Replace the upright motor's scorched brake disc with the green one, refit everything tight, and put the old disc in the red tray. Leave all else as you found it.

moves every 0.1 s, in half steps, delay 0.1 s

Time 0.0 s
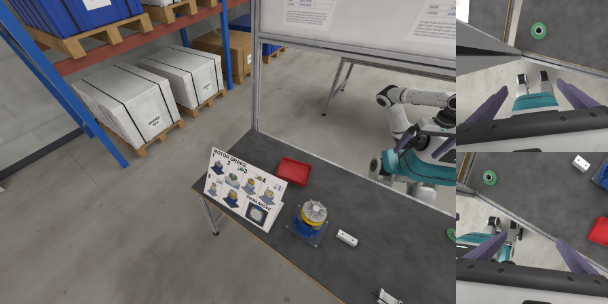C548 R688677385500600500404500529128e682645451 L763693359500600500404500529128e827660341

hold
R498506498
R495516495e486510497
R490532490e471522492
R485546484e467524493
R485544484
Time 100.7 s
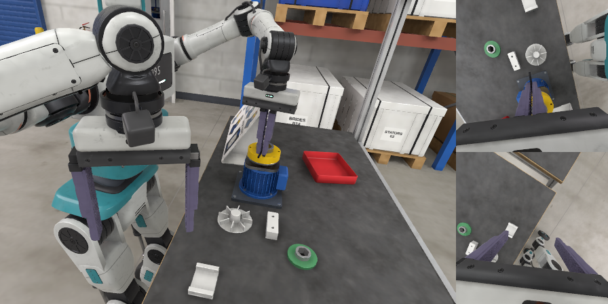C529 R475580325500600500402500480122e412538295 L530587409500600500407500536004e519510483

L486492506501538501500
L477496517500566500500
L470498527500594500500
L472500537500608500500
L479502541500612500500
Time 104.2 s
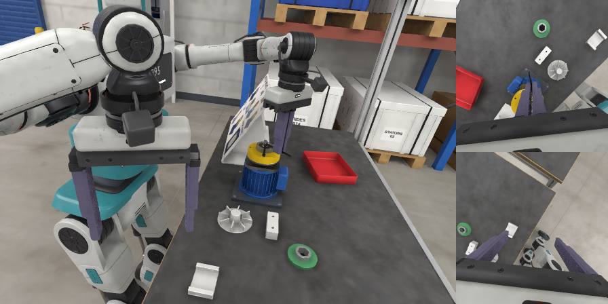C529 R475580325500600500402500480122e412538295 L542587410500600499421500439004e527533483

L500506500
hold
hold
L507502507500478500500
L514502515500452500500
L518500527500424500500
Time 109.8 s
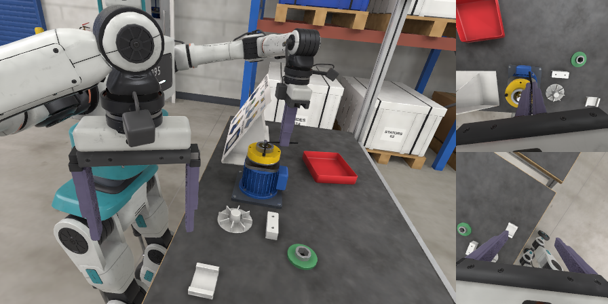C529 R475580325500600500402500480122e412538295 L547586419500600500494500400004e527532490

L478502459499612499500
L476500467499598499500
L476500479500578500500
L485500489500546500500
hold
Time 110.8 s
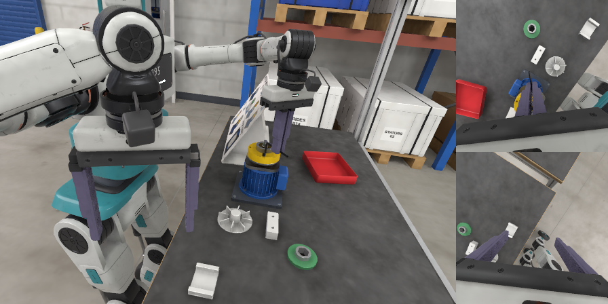C529 R475580325500600500402500480122e412538295 L541586409500600500410500456004e527534481

L497506500500502500500
L500508500
L501510501
hold
L500502500
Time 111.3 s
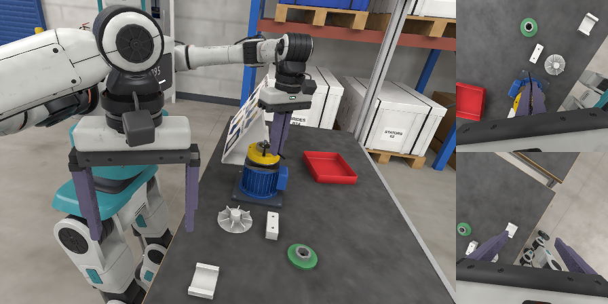C529 R475580325500600500402500480122e412538295 L540588409500600500409500458004e527535482

hold
hold
L509500505500478500500
L518500510500452500500
L525500523500422500500
L527500533500400500500
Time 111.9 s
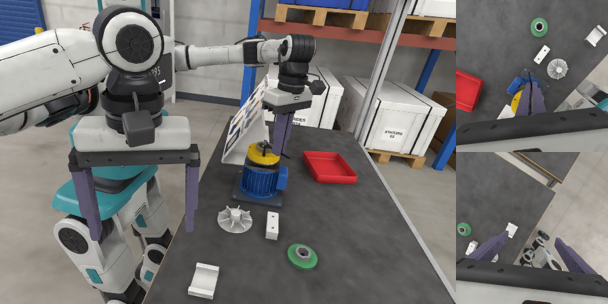C529 R475580325500600500402500480122e412538295 L544588411500600500430500429004e527534484

L522500541500390500500
L514500545503388500500e498490538
L504500547501388501500e497488543
L493500547501388501500
L484500545501388501500
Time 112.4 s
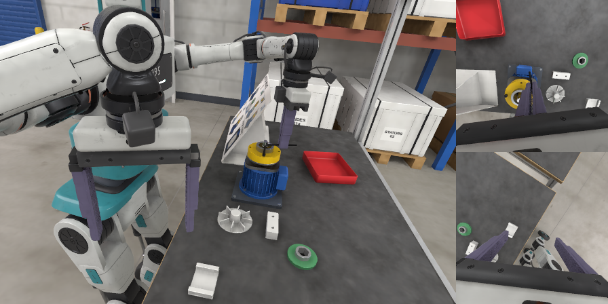C529 R475580325500600500402500480122e412538295 L547588424500600499528499404004e526533496

L475500540501388501500
L466500531501388501500
L460500526501388501500
L456500516500388503500e491484525
L454500507500388503500e492480515
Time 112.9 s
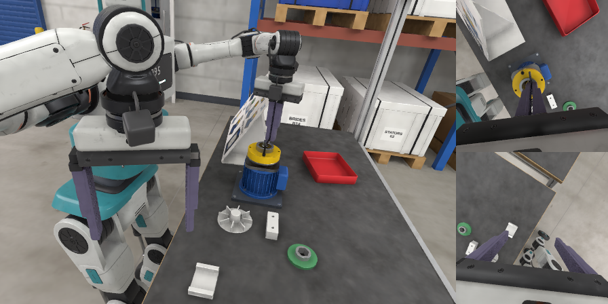C529 R475580325500600500402500480122e412538295 L537588432501600500598499479004e524530506

L453500495500388503500e494480503
L454500485500388500500
L458500475500388500500
L464500468499388501500
L474500460499388501500
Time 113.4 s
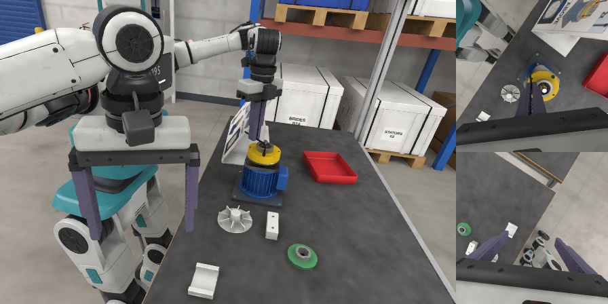C529 R475580325500600500402500480122e412538295 L525588428500600501565499576004e523524503

L481500456499386501500e498474460
L492500452499386499500e495470458
L500500452499388499500e495474455
L513500453499388499500
L520500456499388499500
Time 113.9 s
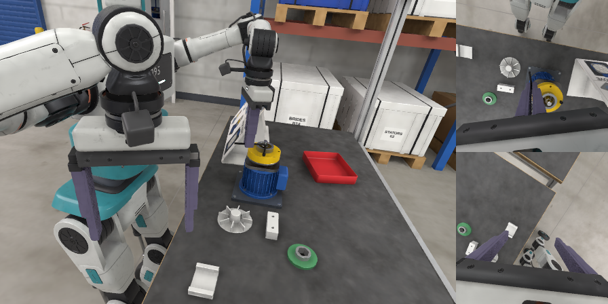C529 R475580325500600500402500480122e412538295 L523588417499600501474499597004e523518493

L531500463500388497500
L537500468500390497500
L536500478500404497500
L530500487500426497500
L514500496499468499500
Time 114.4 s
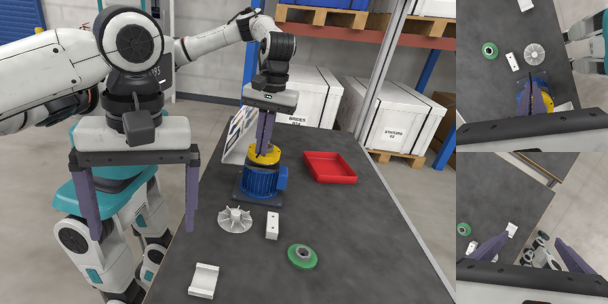C529 R475580325500600500402500480122e412538295 L531588408499600501404499526004e521514482

L499498501499508499500
L494492503499516499500
L496486502500508500500
L493488502500518500500
L486492506500538500500
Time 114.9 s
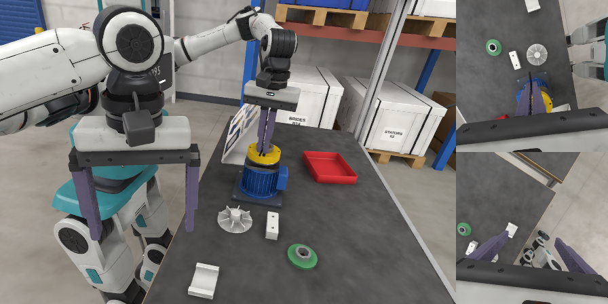C529 R475580325500600500402500480122e412538295 L530586408500600500407500536004e521514483

L475496515500568500500
L469500526500594500500
L472500534500608500500
L477500541501612501500
L487500545501614501500e505518542
